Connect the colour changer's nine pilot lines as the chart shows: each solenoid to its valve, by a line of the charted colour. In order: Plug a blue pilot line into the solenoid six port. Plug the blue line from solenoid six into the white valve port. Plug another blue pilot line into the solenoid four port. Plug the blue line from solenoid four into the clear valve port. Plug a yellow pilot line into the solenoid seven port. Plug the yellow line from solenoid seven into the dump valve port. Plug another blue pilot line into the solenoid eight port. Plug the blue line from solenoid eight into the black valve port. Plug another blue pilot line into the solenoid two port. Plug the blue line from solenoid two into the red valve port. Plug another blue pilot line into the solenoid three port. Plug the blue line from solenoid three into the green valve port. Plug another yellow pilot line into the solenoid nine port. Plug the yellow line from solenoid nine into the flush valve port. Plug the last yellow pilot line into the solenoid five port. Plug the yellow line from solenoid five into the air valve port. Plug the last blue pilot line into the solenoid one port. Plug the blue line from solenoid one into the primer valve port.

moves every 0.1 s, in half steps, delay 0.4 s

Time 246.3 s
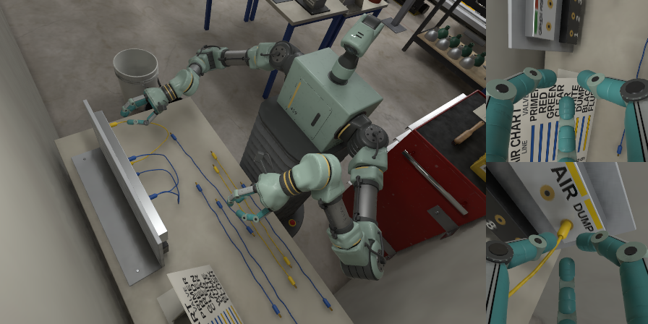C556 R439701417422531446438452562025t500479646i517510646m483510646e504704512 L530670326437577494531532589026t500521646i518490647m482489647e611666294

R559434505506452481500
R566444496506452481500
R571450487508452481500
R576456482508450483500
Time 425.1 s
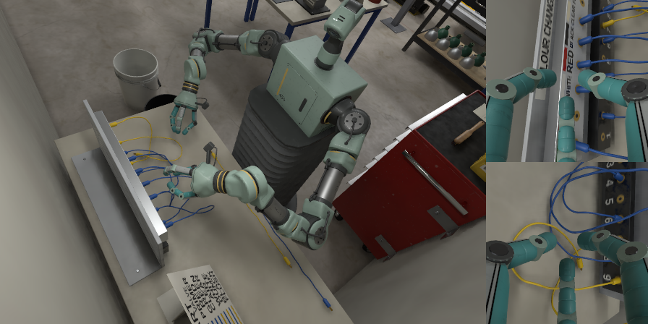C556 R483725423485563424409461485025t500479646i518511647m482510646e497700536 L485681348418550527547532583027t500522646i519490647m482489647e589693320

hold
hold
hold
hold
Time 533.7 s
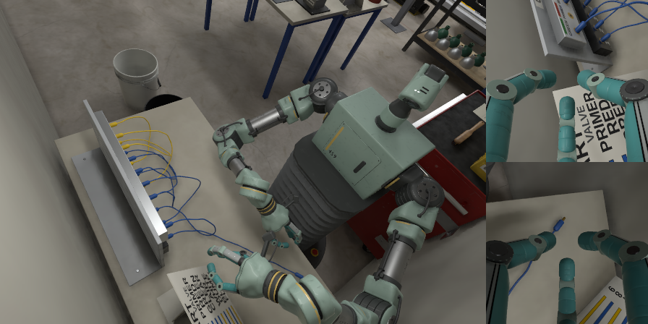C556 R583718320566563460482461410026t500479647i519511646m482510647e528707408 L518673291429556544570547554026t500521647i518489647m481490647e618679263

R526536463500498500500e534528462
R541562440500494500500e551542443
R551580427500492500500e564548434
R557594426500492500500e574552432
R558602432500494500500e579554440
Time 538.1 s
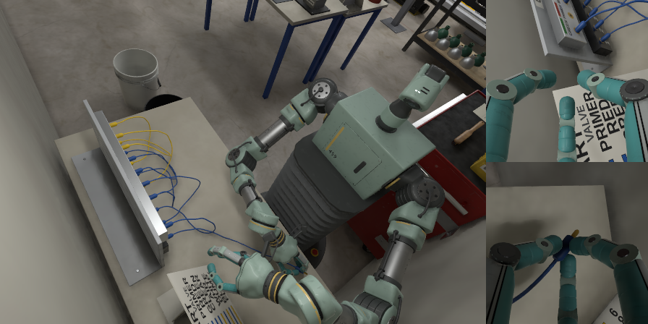C556 R591730302566563460483461409011t500486646i510506644m488508646e540714392 L518673291429556544570547554026t500521647i518489647m481490647e618679263

R420470534500552502500
R422470534500552500500
R422472536500552502500
R424472538500552500500
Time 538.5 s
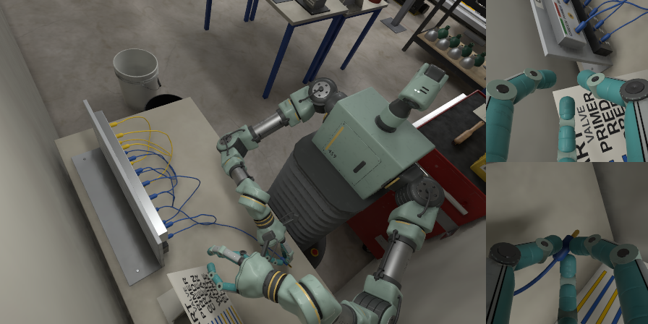C556 R576721306554564445460462417011t500486646i510506644m488508646e532711403 L518673292429556544570547554026t500521647i518489647m481490647e618679263

R424472538500552500500e486490548
R424470538500552500500e487490542
R424470538502554500500e487488538
R426470539502554502500
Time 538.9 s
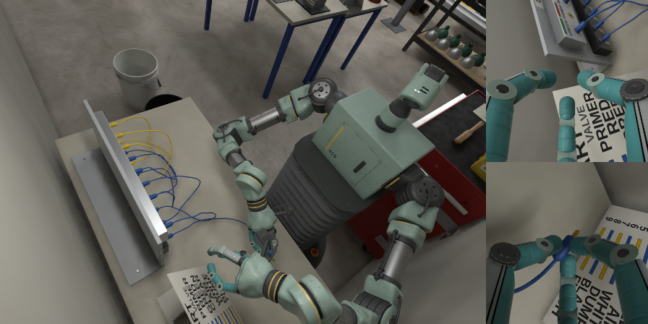C556 R563717311536564432438462431011t500486646i510506644m488508646e528709413 L518673291429556544570547554026t500521647i518489647m481490647e618679263

R426472539502554502500
R429474541500552502500
R431474541500552500500
R433472543500552500500
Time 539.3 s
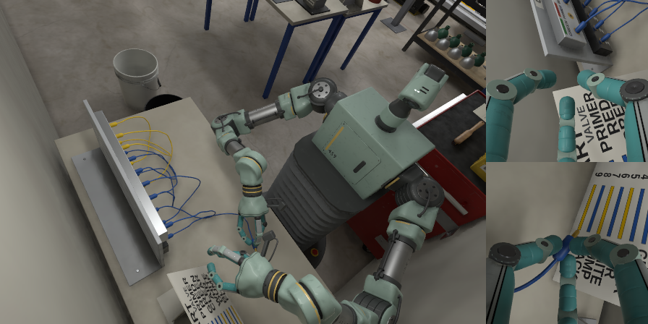C556 R550713317515564425421462451011t500486646i510506644m488508646e526707421 L518673292429556544570547554026t500521647i518489647m481490647e618679263

R433470545500554500500
R433472547500554500500
R433474547502554500500
R433476547502552500500
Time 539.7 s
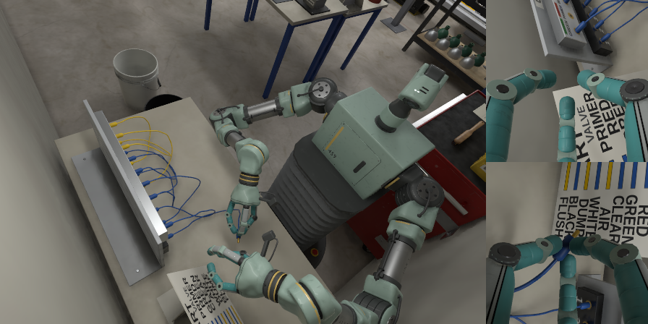C556 R537709323493565424411462476011t500486646i510506644m488508646e523704426 L518673292429556544570547554026t500521647i518489647m481490647e618679263

R433474547502552500500
R433474549500552500500
R433476549500554500500
R428480549500554500500e490476501
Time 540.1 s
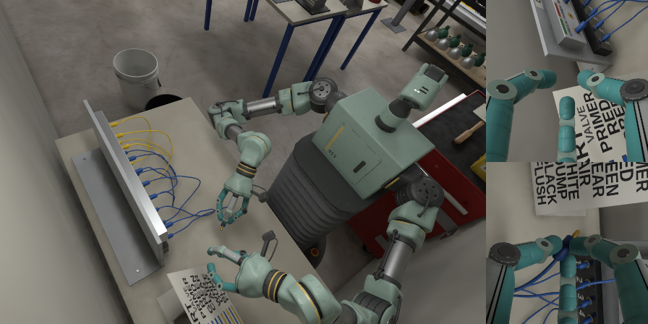C556 R526705330472565430407462502011t500486646i510506644m488508646e521700429 L518673292429556544570547554026t500521647i518489647m481490647e618679263

R413490543502552500500e494486499
R397502533502548500500e500496496
R390516510502538500500e503508492
R396528487500526500500
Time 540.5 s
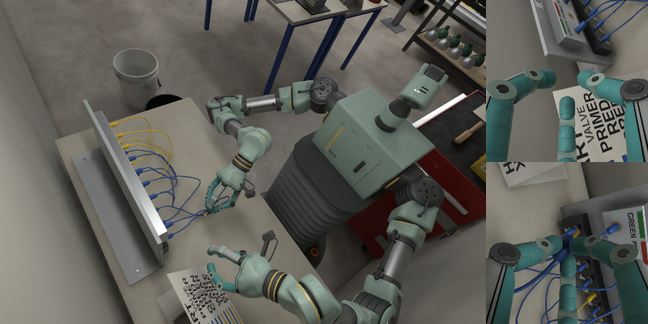C556 R514702338453566441412463528011t500486646i510506644m488508646e518694430 L518673292429556544570547554026t500521647i518489647m481490647e618679263

R416528472500514500500
R440520471
R467508478t500504499i500499500
R487502490t500505498i499499499m503496498
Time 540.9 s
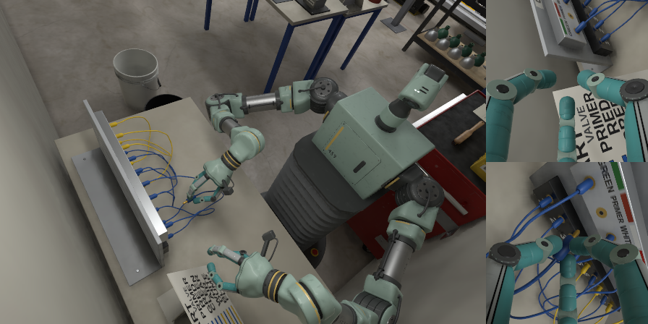C556 R499702344440566456422463550011t500486646i510506644m488508646e518693430 L518673292429556544570547554026t500521647i518489647m481490647e618679263

Rt500503499i501500500m502497499
hold
hold
hold
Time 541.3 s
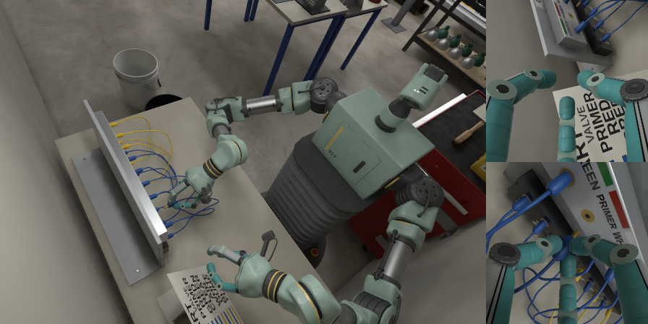C556 R487706340437567460425463555011t500486646i510506645m488508646e519695427 L518673292429556544570547554026t500521647i518489647m481490647e618679263

hold
hold
R496498497502496498500
R489498493501492496500
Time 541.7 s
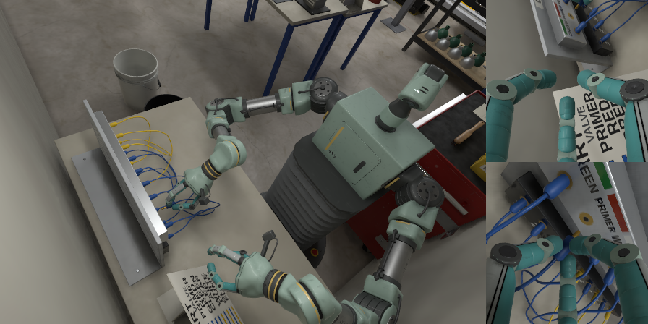C556 R486706339437566460425463555011t500486646i510506644m487509647e519695427 L518673292429556544570547554026t500521647i518489647m481490647e618679263

R485496490503490496500
R487496490
R491494493502494498500
hold
hold
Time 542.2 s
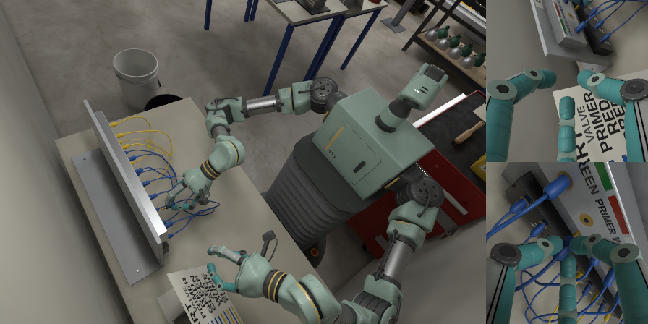C556 R486706339438567459424463554012t500486646i511506644m487509647e519695427 L518673292429556544570547554026t500521647i518489647m481490647e618679263

hold
hold
R498498500
R494498497
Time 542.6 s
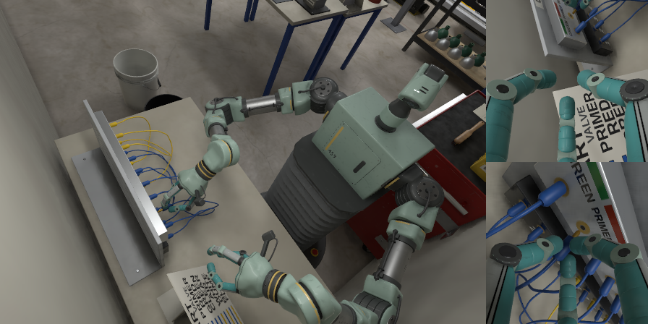C556 R483706337441569458422464550012t500486646i511506644m487509647e518693426 L518673292429556544570547554026t500521647i518489647m481490647e618679263

R492498497
R494498497
R496500497
R498500498
R498500498
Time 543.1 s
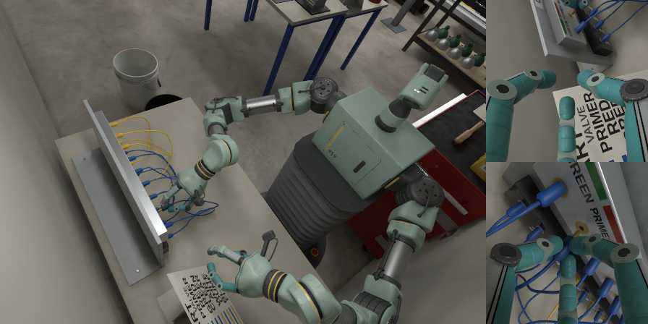C556 R483706337441569458421464550012t500486646i511506644m487509647e518693426 L518673292429556544570547554026t500521647i518489647m481490647e618679263

R498498498
hold
R500496500
hold
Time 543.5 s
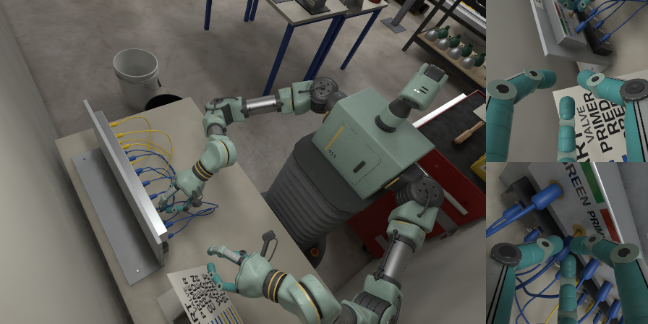C556 R482706336441569458421464550012t500486646i511506644m487509647e518693426 L518673292429556544570547554026t500521647i518489647m481490647e618679263

R500496502
hold
hold
R500496500
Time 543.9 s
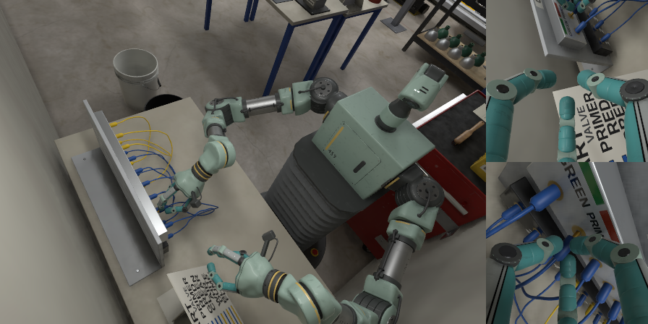C556 R481707336441569458421464550012t500486646i511506644m487509647e518693425 L518673292429556544570547554026t500521647i518489647m481490647e618679263

Rm504497499
R498496498
R496496497
hold
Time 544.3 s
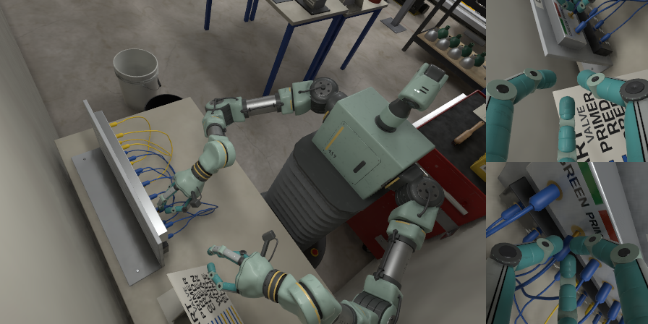C556 R481706336441569458421464550012t500486646i511506644m487509647e518693426 L518673292429556544570547554026t500521647i518489647m481490647e618679263

Rt500503498i499500500m504497497
Rt500504498i498499500m506497497
Rt500505498i497499499m506496497
Ri497498499m507496497
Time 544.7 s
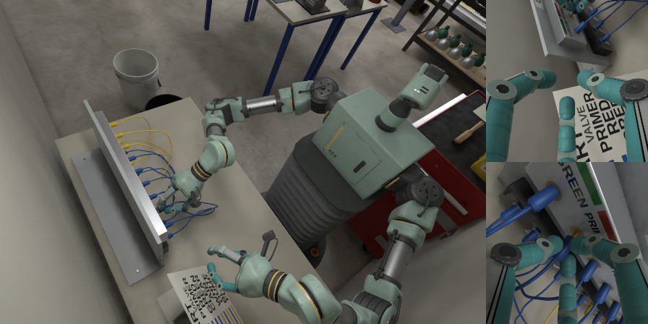C556 R481706336441569458421464550011t500486646i511506644m487509647e518693425 L518673292429556544570547554026t500521647i518489647m481490647e618679263

R500498500
hold
Rt500502499m503498499
Rt500499500i501501500m499500500
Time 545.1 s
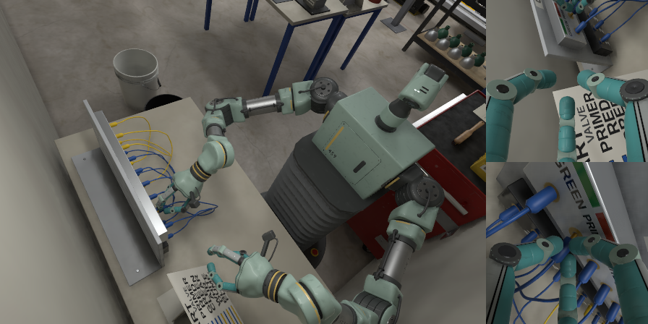C556 R480706335441569458421464550010t500487645i509505644m488509647e518693425 L518673292429556544570547554026t500521647i518489647m481490647e618679263

R498498500t500498500i503502501m498501500
Rt500497500i504503501m497501500
Rt500496500i505503501m496502500
Rt500493500i507504501m494503500
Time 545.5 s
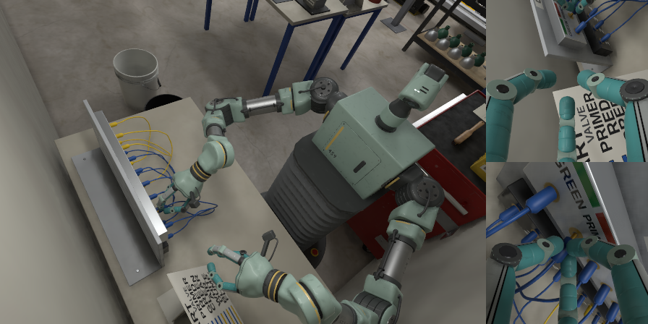C556 R480706335441569458421464550008t500487646i507504643m488509647e518693425 L518673292429556544570547554026t500521647i518489647m481490647e618679263

Rt500493501i507504502m495502500
Ri507504502
Rm498500500
Ri505502501
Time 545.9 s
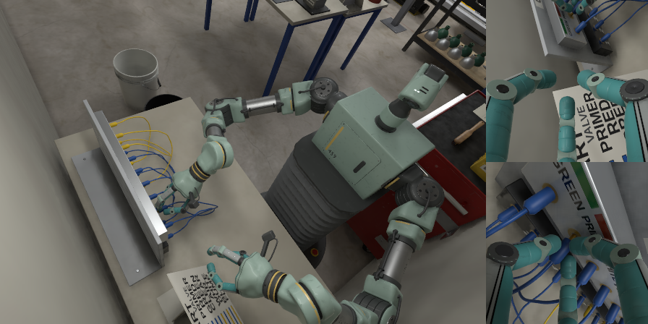C556 R480706335441569458421464550015t500484646i511506644m485510647e518693425 L518673292429556544570546554026t500521647i518489647m481490647e618679263

R504498501497500506500i505503501
R509502505490502515500
R513508508485502524500i505503502
R518510512480502531500
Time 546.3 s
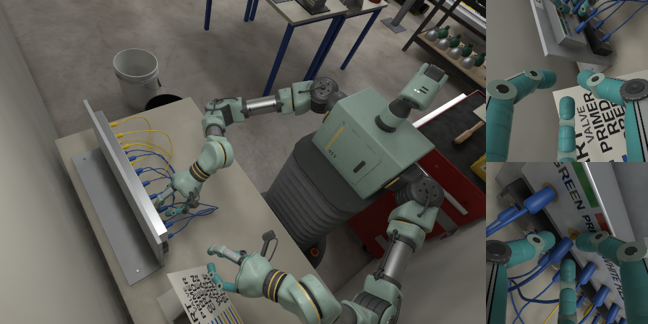C556 R480706335441569458421464550027t500477647i516510646m481512647e518693425 L518673292429556544570547554026t500521647i518489647m481490647e618679263

R520510514480502535500i500500501
R520510514478502535500i499499500
R520510512478502535500i498499499e527546535
R519510510478502535500
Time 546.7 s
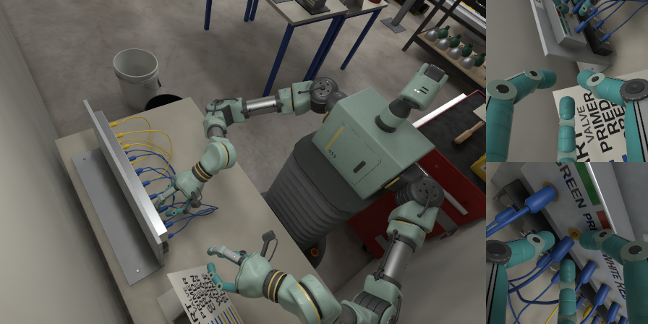C556 R480707336437563455424461552031t500477647i521512647m480512647e519696427 L518673291429556544570547554026t500521647i518489647m481490647e618679263

R517506508482500530500
hold
hold
R504498501499500504500
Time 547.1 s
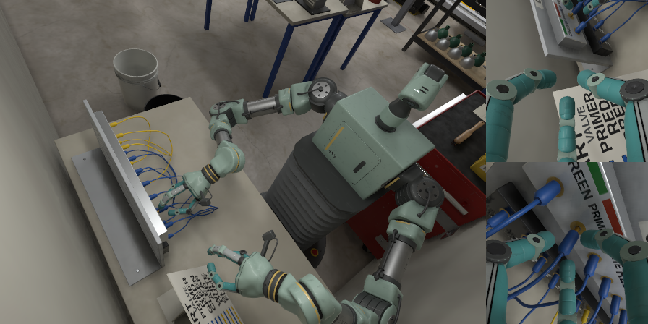C556 R483708337426545450433454558031t500477647i521512647m480512647e523704433 L518673292429556544570547554026t500521647i518489647m481490647e618679263

hold
hold
hold
R502494502t500504500i497498500m504497500
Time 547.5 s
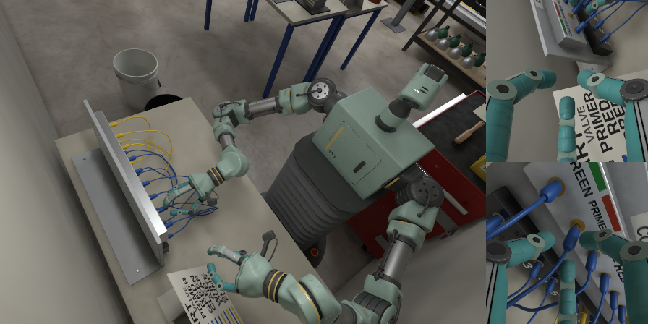C556 R484709338421531447439450562030t500477647i520512647m480512647e526709437 L518673292429556544570547554026t500521647i518489647m481490647e618679263

Rt500505500i496497500m505497500
R502492500t500505500m505497500
Rt500505500i496497500m505497500
Rt500505500i496498500m505497500
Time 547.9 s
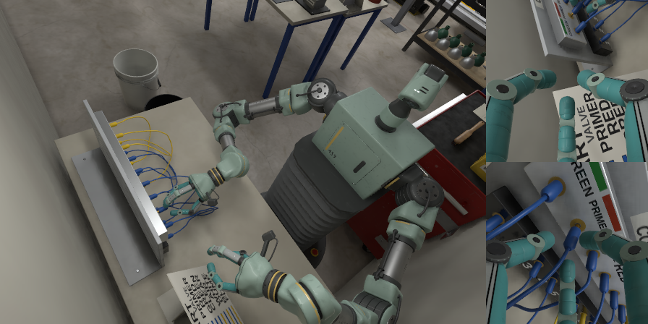C556 R484709338421531447439450562030t500477647i520512647m480512647e527709437 L518673292429556544570547554026t500521647i518489647m481490647e618679263

Rt500505500i496498500m505497500
R504494501t500505500i495498500m505497500
R504492500t500505500i495498500m505497499
R504490500t500505500i495497500m505497499
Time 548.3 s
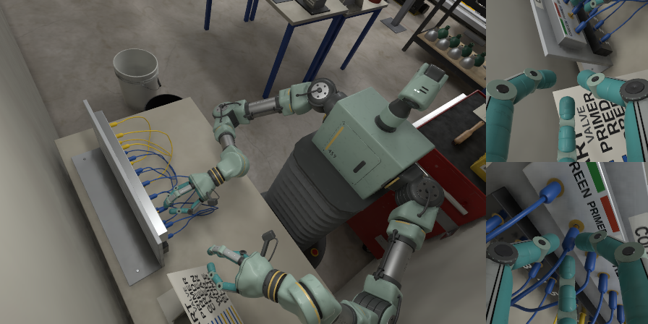C556 R484709338421531447439450562018t500483647i516509647m486508647e527709437 L518673292429556544570547554026t500521647i518489647m481490647e618679263

R502490498t500503500i495497500
R498492496t500503498i496498498m504497498
R493494495t500508496i491495495m510494495
R489498493
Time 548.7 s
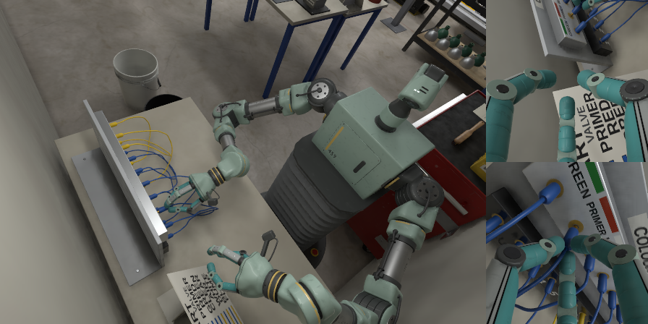C556 R485708338421531447439450562007t500489647i511506647m491505647e526709437 L518673292429556544570547554026t500521647i518489647m481490647e618679263

R487498494
R485500492
R485498490
R482498488
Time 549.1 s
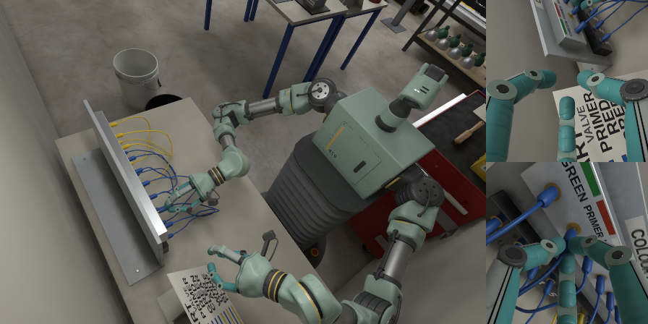C556 R484707337421531447439450562003t500490647i507505646m492505647e526709436 L518673292429556544570547554026t500521647i518489647m481490647e618679263

R480498486
hold
hold
R491500495
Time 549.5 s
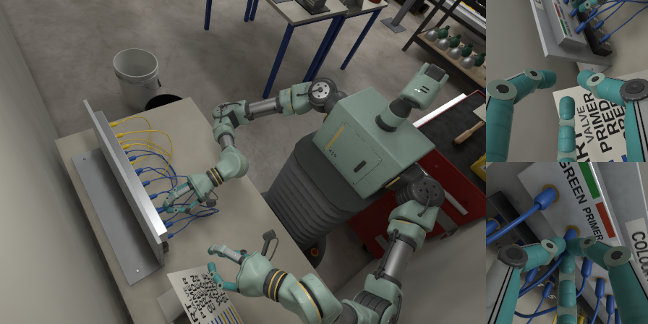C556 R483707337421531447439450562003t500490647i507504646m492505647e526709435 L518673292429556544570547554026t500521647i518489647m481490647e618679263

R498500498e496494500
R500500502
R504498501
R504498501
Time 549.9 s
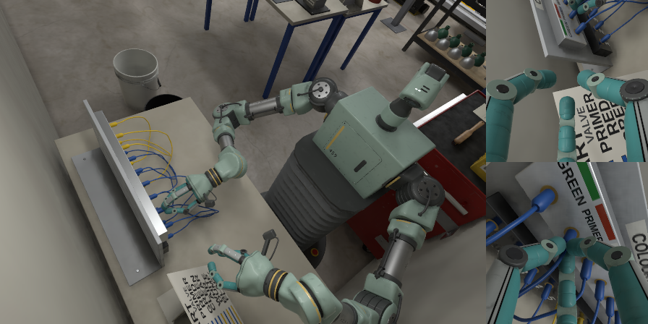C556 R482707336421531447439450562003t500490647i507504646m491505647e526708434 L518673292429556544570547554026t500521647i518489647m481490647e618679263

hold
hold
hold
R500498500t500504498i496497498m507496496
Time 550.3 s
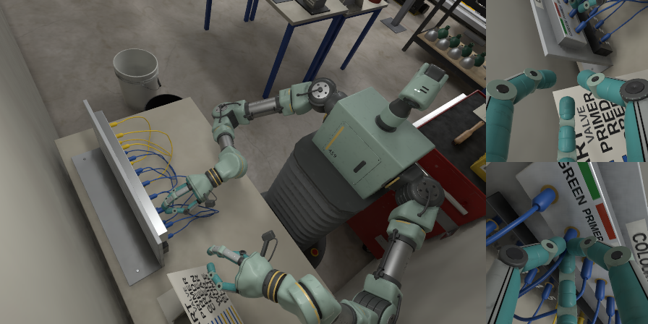C556 R483708336421531447439450562003t500490647i507505646m492505647e526708435 L518673292429556544570546554026t500521647i518489647m481490647e618679263

R502496500t500494499i506503499m496502498
R515490508t500487499i517509500m485509499
R533482520t500482500i520511501m481511500
R553466538501494494500t500482501m483510501
R564450548502488488500t500489500e491478537
R565436552503480479500t500495500m496502500e476452553
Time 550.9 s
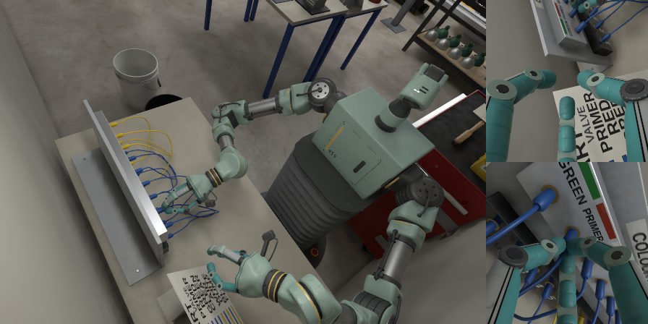C556 R483708336421531447439450562004t500489647i508505646m491505647e526708435 L518673292429556544570547554026t500521647i518489647m481490647e618679263

R561432553507472473500
R553428550510468469500
R548428546512464466500
R544424545514464468500
